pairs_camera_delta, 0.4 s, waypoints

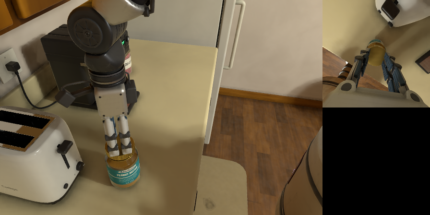R -96 69 524, 0 77 64, -22 -62 75, 45. Camera 533, 0 -77 -64

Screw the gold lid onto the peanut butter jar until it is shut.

position x=+0 y=-12 z=-10 rotation rx=-0.3 ry=+0.2 rz=-0.2 grip=+3
